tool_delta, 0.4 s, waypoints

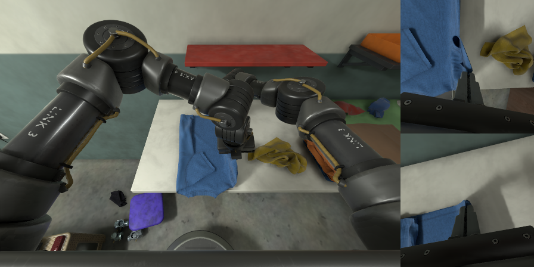R 103 525 646, -3 84 54, 100 1 4, 2. L 139 456 299, 27 93 23, 96 -25 -11, 3. Base. Head 0 49. Camera 1391, 0 75 66, 100 0 0

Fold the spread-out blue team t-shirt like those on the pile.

R501484499500500500498 L492460495503507490498 B500500500 E500497
